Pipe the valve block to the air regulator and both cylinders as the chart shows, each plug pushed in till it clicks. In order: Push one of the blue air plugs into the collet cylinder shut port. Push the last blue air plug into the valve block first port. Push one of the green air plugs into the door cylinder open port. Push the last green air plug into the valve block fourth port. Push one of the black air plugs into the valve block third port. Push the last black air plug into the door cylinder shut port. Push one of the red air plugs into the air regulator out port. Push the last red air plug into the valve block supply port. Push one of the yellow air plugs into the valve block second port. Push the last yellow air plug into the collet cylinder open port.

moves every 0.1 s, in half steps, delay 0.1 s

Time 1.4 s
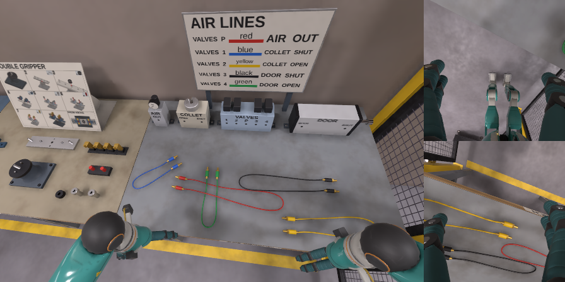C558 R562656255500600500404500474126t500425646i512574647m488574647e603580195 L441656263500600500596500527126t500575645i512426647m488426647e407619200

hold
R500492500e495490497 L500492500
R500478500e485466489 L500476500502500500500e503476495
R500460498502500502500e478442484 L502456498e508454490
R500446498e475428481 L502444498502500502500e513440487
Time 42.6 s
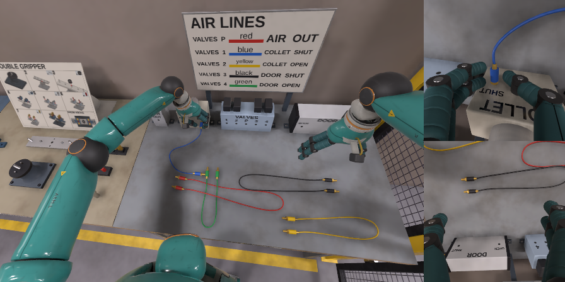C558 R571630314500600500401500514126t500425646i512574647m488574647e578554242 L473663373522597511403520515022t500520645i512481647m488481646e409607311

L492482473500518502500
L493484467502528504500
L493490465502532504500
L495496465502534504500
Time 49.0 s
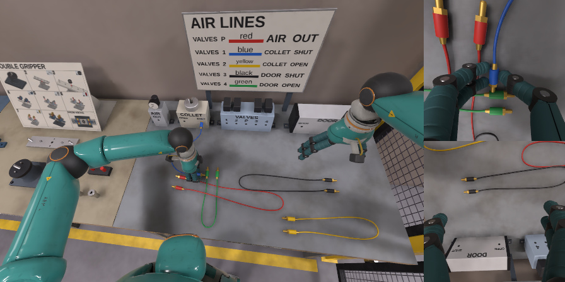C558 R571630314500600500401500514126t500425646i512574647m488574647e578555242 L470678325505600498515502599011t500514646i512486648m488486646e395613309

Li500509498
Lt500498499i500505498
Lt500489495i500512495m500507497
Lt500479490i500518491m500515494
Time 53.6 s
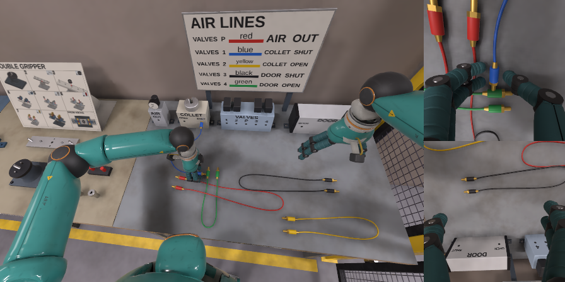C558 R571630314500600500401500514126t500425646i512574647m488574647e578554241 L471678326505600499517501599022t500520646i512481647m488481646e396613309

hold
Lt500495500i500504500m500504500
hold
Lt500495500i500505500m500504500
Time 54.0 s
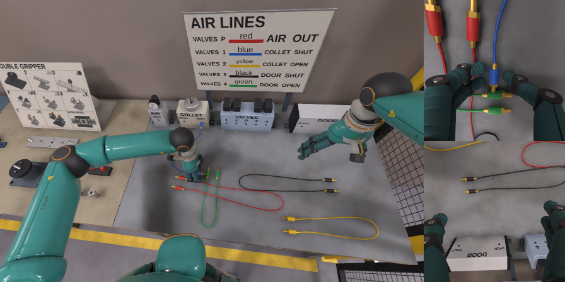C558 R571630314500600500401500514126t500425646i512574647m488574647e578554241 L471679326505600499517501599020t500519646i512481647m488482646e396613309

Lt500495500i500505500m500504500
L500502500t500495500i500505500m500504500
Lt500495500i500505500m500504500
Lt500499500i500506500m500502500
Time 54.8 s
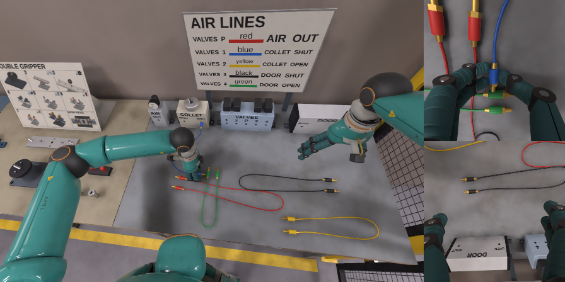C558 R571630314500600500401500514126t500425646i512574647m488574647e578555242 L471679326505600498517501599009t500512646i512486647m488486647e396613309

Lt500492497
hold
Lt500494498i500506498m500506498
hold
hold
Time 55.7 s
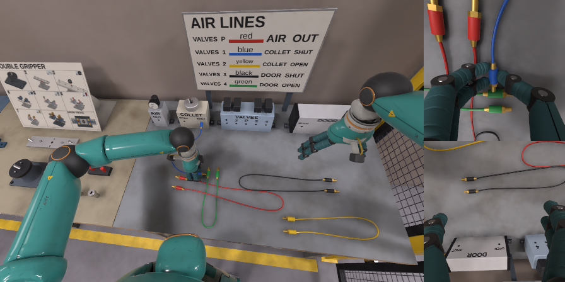C558 R571630314500600500401500514126t500425646i512574647m488574647e578554241 L471678326505600498517501599008t500511646i512486647m488487646e396613309

L500486500
L500486500
L500490500
hold
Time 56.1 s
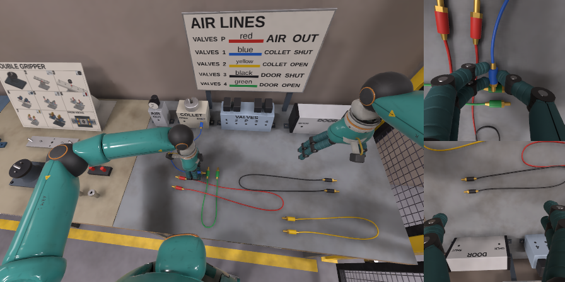C558 R571630314500600500401500514126t500425646i512574647m488574647e578554241 L471674326505600499517501599008t500511646i512486647m488487647e396611309

hold
hold
hold
hold
L500504500
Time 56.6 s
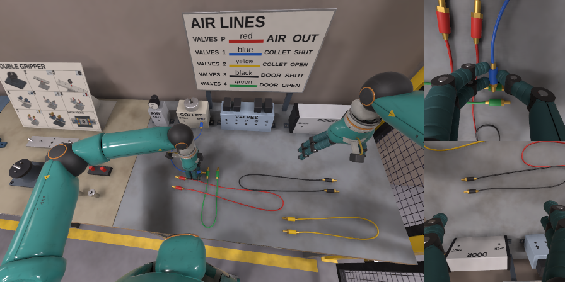C558 R571630314500600500401500514126t500425646i512574647m488574647e578554241 L471674326505600499517501599008t500511646i512486647m488487647e396611309

L500506500
hold
hold
hold
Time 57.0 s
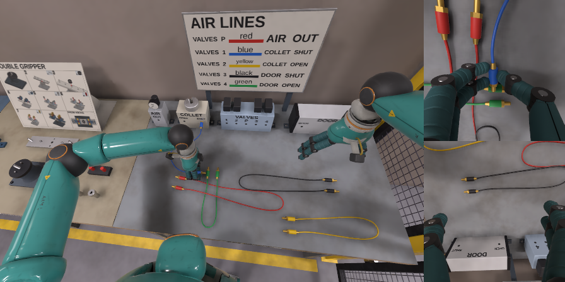C558 R571630314500600500401500514126t500425646i512574647m488574647e578554241 L471675326505600499517501599008t500511646i512486647m488487647e396611309

hold
L502500498
L504500496 B501502500
L506500496 B502503500
L506500496 B503504500
L506500494 B503505500
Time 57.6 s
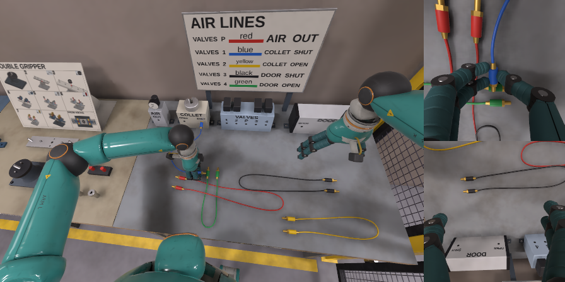C558 R570630315500600500401500514126t500425646i512574647m488574647e577554242 L471675326505600499517501599008t500511646i512486647m488487647e396611310

L509500491 B503506500
L511500489 B504506500
L513500489 B505507500
L515500489 B505507500
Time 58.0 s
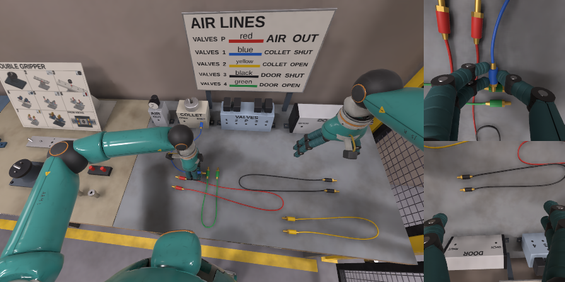C558 R567630317500600500401500514126t500425646i512574647m488574647e575554244 L471675326505600499517500599008t500511646i512486647m488487647e395611313

L515500489 B505508500
L515500487 B505508500
L515500487 B505509500
L515500487 B506509500
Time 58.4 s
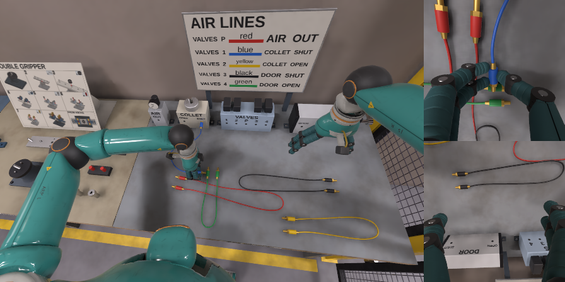C558 R564630320500600500401500514126t500425646i512574647m488574647e571554247 L471675326505600499517500599008t500511646i512486647m488487647e395612316

L515500485 B506509500
L517500487 B506509500
L517500487 B505509500
L515500487 B505508500
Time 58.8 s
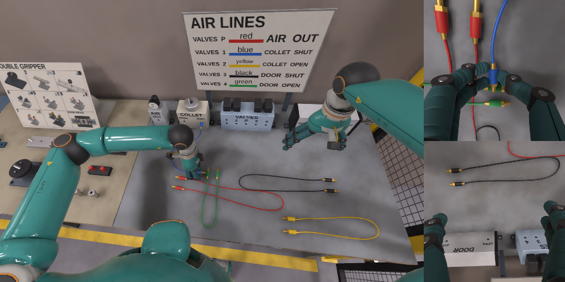C558 R561630323500600500401500514126t500425646i512574647m488574647e568554250 L471675326505600499517501599008t500511646i512486647m488487647e394612319

L513500487 B505508500
L513500489 B505507500
L513500491 B504507500
L513500491t500496498i500505498 B504506500
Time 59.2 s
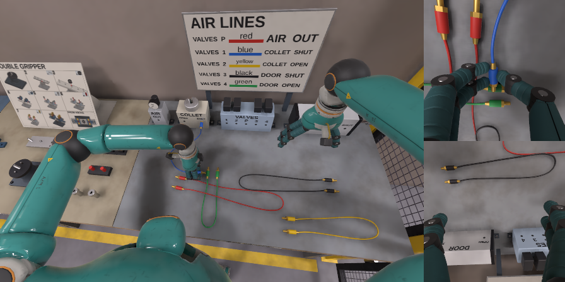C558 R558630325500600500401500514126t500425646i512574647m488574647e565554253 L471675326505600498517501599008t500511646i512486647m488487647e394612321

L511500491 B503505500
L507500492 B503504500
L506500494 B502504500
B502503500
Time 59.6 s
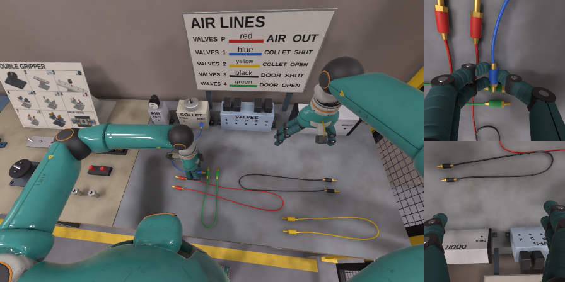C558 R556630327500600500401500514126t500425646i512574647m488574647e563554254 L471675326505600499517501599008t500512645i512486646m488487647e394612323

L502500498
hold
hold
hold
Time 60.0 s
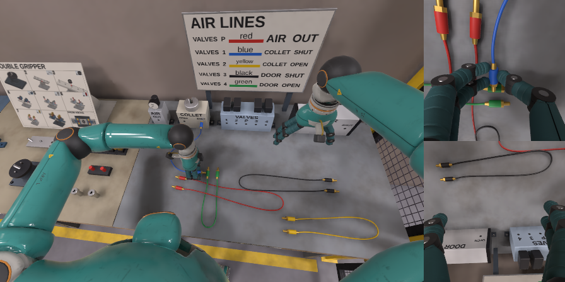C558 R556630327500600500401500514126t500425646i512574647m488574647e563554254 L471675326505600499517501599008t500512645i512486646m488487647e394612323

hold
hold
hold
hold
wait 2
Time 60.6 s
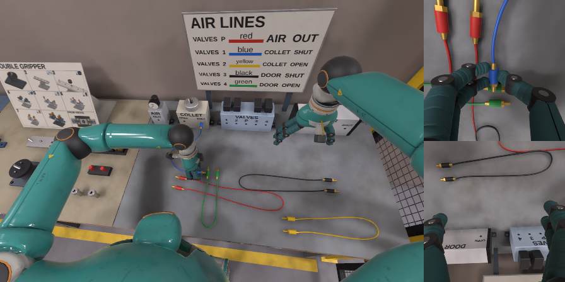C558 R556630327500600500401500514126t500425646i512574647m488574647e563554254 L471675326505600499517501599008t500512645i512486646m488487647e394612323

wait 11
L504496504500496500500
L508492507498490498500
L511490511496484496500t500496499i500503499m500505498
L515492515494480496500
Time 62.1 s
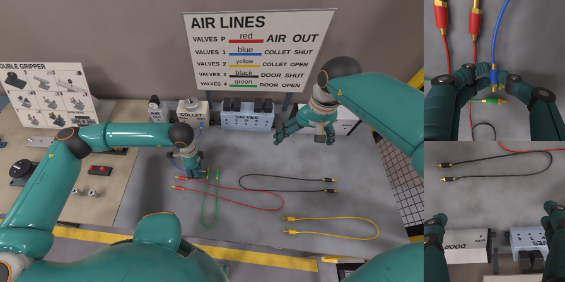C558 R556630327500600500401500514126t500425646i512574647m488574647e563554254 L473674327507600498510502599008t500512646i512486646m488487647e394612323

L521490520492474495500
L522488522490468493500
L524486524491466491500
L524488526491466491500
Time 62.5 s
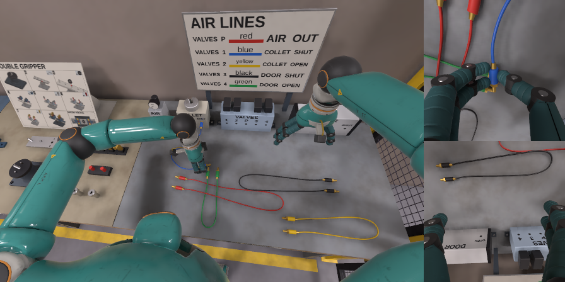C558 R556630327500600500401500514126t500425646i512574647m488574647e563554254 L477672331511599493491508599008t500512646i512486646m488488646e396612323

L524488526490466493500
L522492526490466493500
L522492528492466493500
L520492528492466493500
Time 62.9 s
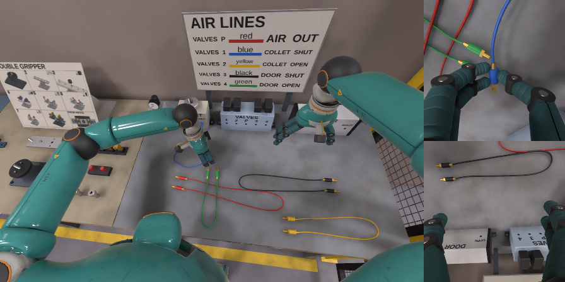C558 R556630327500600500401500514126t500425646i512574647m488574647e563554254 L483669338519598490464516592008t500512646i512486646m488488646e399613323

L520492528491466491500
L518494529491466491500
L518498529490466493500
L518498527492466493500
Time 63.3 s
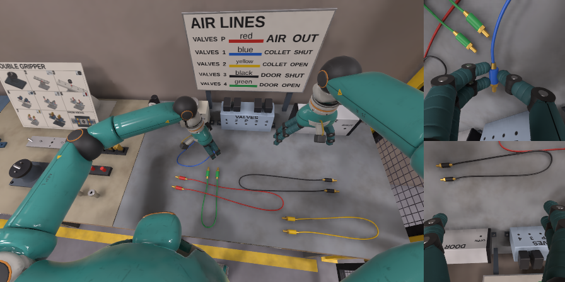C558 R556630327500600500401500514126t500425646i512574647m488574647e563554254 L487668343527596489445524580008t500512646i512486646m488488646e401614323

L518498527492466493500
L516498531491466491500
L516500531491466491500
L516500531490466493500
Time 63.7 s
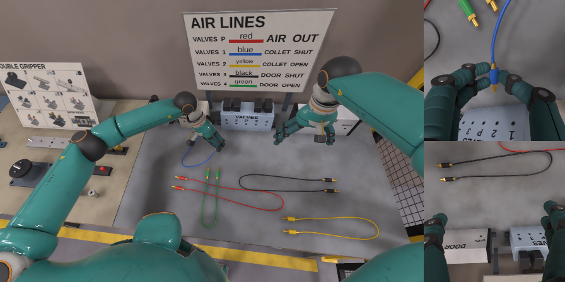C558 R556630327500600500401500514126t500425646i512574647m488574647e563554254 L490667350534593490429533562008t500512646i512486646m488488646e403615323

L518500531490466493500
L518500531492466493500
L516500531493468491500
L513498533491466491500
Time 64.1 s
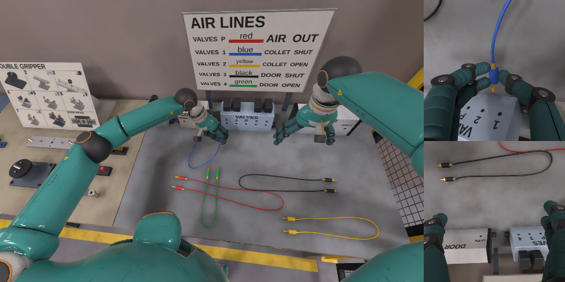C558 R556630327500600500401500514126t500425646i512574647m488574647e563554254 L495667357542591494417541537008t500512646i512486646m488488646e406616322

L511500533490466493500
L514500531492470493500
L512500527496482496500
L508498523
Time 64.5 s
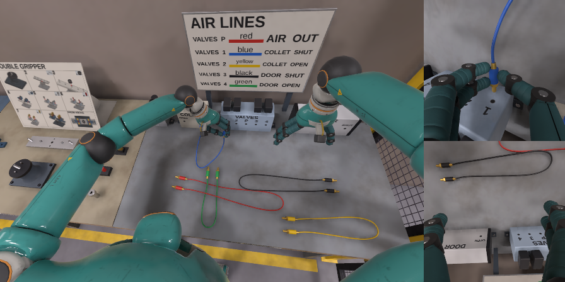C558 R556630327500600500401500514126t500425646i512574647m488574647e563554254 L497667363547588498413546517008t500512646i512486646m488488646e409617322

L507498519
L505500512t500494498m500503499
hold
L502500502
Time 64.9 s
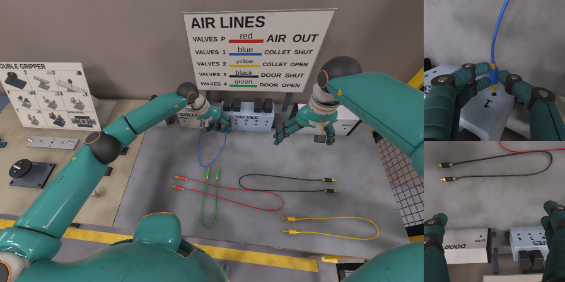C558 R556630327500600500401500514126t500425646i512574647m488574647e563554254 L499667367547588498413547516008t500512646i512486646m488487646e413616321

hold
L500500500
hold
L500502502
L500502504500502500500
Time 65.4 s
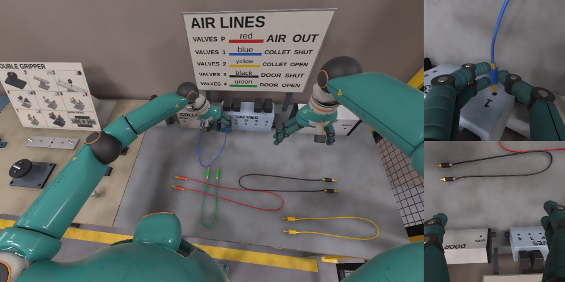C558 R556630327500600500401500514126t500425646i512574647m488574647e563554254 L499667367547588498413547517008t500512646i512486646m488487646e414616321

L502502504
L502502504500502500500
L502502504500504500500
L500502504
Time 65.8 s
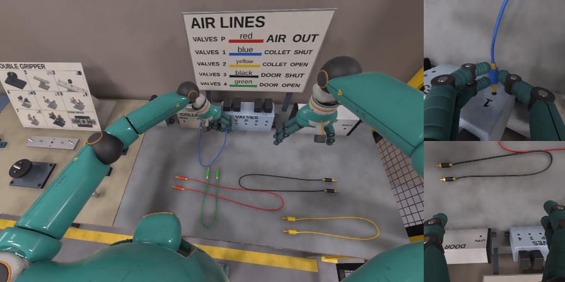C558 R556630327500600500401500514126t500425646i512574647m488574647e563554254 L499668368547588498413547518008t500512646i512486646m488487646e415616320

L500502504
L502502506
L502500506
L502500506
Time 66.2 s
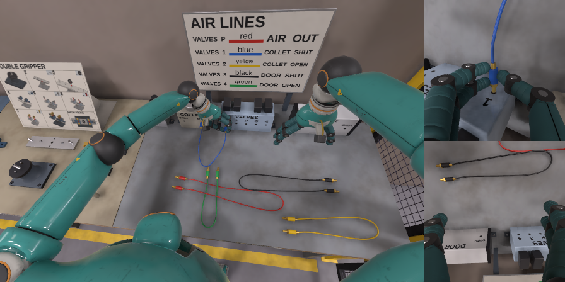C558 R556630327500600500401500514126t500425646i512574647m488574647e563554254 L499668369547588497414547519008t500512646i512486646m488487646e417616320

L500500506
L502500506
L501500508
L501500508
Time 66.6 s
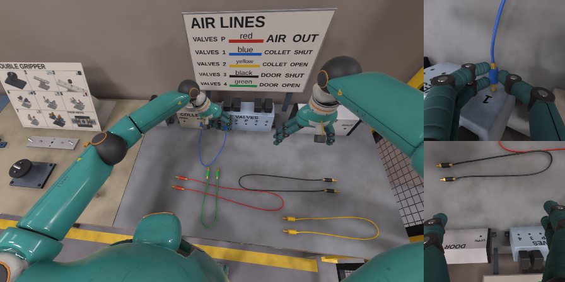C558 R556630327500600500401500514126t500425646i512574647m488574647e563554254 L499668370547588497414547519008t500512646i512486646m488487646e419615319

L499500508500500502500i500504499m500505498
L499500508t500494497i500505499
L499500508t500493497m500506498
hold
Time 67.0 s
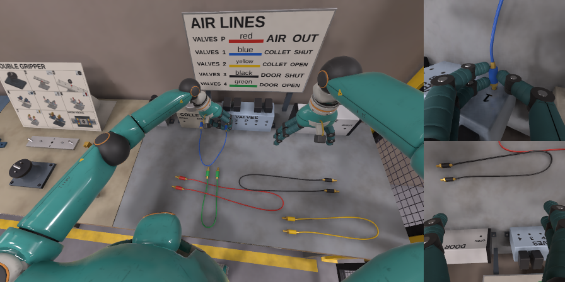C558 R556630327500600500401500514126t500425646i512574647m488574647e563554254 L500668371546589496413546519008t500511646i512486647m488487646e422614318

hold
L498500502t500491496i500508497m500507497
Lm500508497
Lt500497499i500503499m500503499
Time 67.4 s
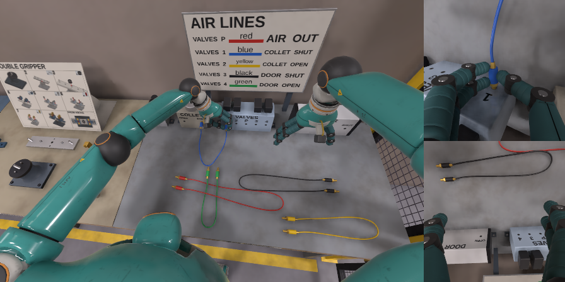C558 R556630327500600500401500514126t500425646i512574647m488574647e563554254 L499668371546589496413546519007t500511645i512486647m488487646e421614319

Lt500501500i500499500m500499500
Lt500503500i500497500m500497500
Lt500504500i500496500m500496500
Lt500504500i500495500m500496500
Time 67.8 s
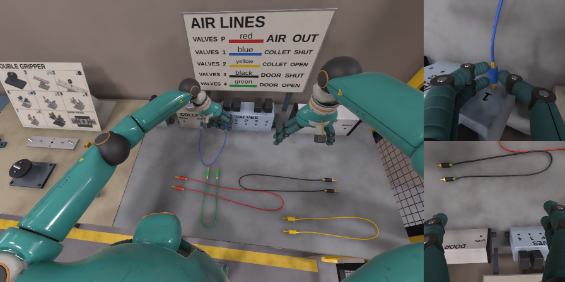C558 R556630327500600500401500514126t500425646i512574647m488574647e563554254 L499668371546589497413546519011t500513646i512484647m488485646e421614319

hold
Lt500504500i500499500m500499500
L502500498i500501500
L502502498502496498500t500502500
L502504496506492498500
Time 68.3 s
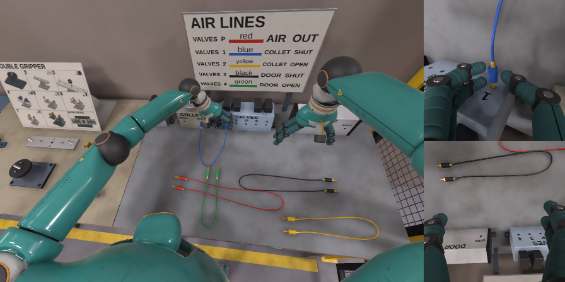C558 R556630327500600500401500514126t500425646i512574647m488574647e563554254 L499668371546589497413546519019t500518646i512481647m488482647e421614319

L500504496506492498500
L502502496506492498500
L504502498508490499500
L504504496506490498500
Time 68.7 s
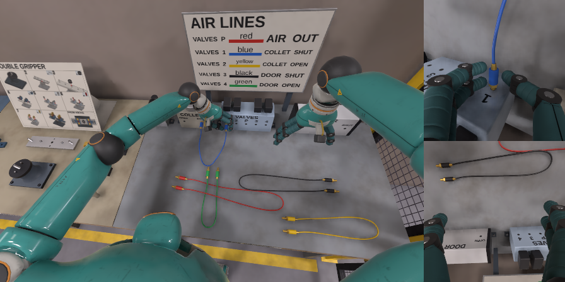C558 R555630327500600500401500514126t500425646i512574647m488574647e563554254 L500669371547588503413546516020t500519646i512482647m488482647e415616320

hold
hold
hold
Lt500494500i500506500m500505500
L500500500502500500500
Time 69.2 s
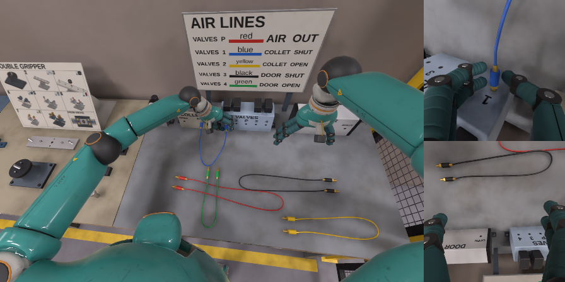C558 R556630327500600500401500514126t500425646i512574647m488574647e563554254 L500669370548588508412546513019t500519646i512482647m488482647e413617321

Li500506500m500505500
L500500500t500499500i500506500m500505500
Lt500498499i500502499m500501500
Lt500488495i500508496m500507497
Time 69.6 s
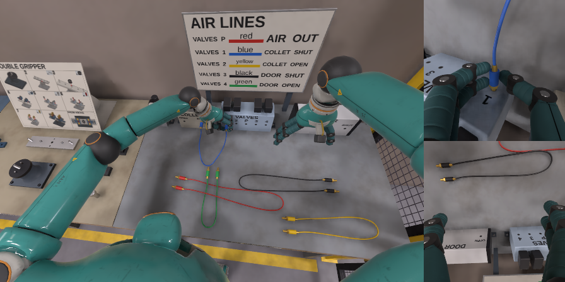C558 R556630327500600500401500514126t500425646i512574647m488574647e563554254 L500669370547588509412546513011t500515646i512487647m488486647e413617321

Lt500478489i500514493m500514493
Lt500473485i500520490m500520490
hold
hold
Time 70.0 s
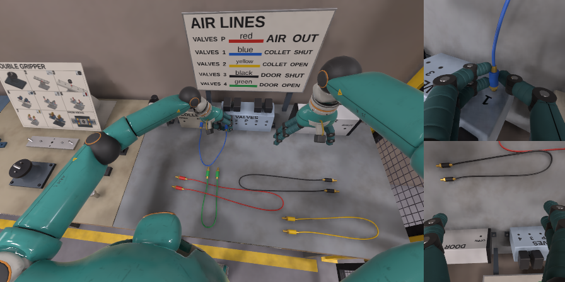C558 R556630327500600500401500514126t500425646i512574647m488574647e563554254 L500669370547588509412546514007t500512645i512489646m488488646e413617321

Lt500476487
hold
L500500504
L500500506
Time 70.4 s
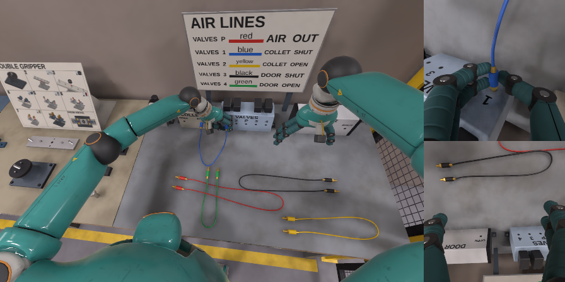C558 R556630327500600500401500514126t500425646i512574647m488574647e563554254 L501669370547588509412546514006t500512645i512489646m488488646e413617321

L499498508
L499498510500500500500
L499500512
L499500514
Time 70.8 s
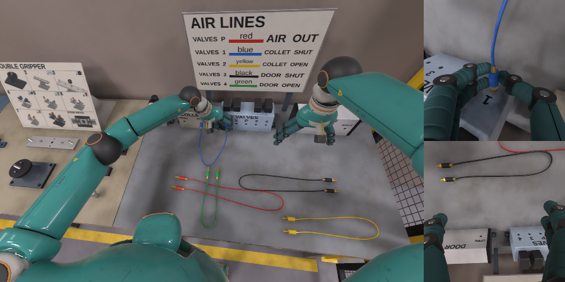C558 R556630327500600500401500514126t500425646i512574647m488574647e563554254 L501669371547588508412546514006t500512645i512488646m488488646e414617320

L499498516
L499498516
L499500516
L499498516
